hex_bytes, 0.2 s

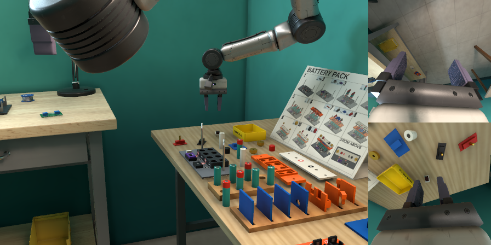R 100 309 1338, 0 100 -1, -100 0 3, 33. L -229 45 714, 0 100 0, -23 0 -97, 94. Base. Camera 439, 0 26 96, 100 1 0

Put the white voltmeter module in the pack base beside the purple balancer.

62B7609617FD7EC8AAA53800800800800800800000800800800
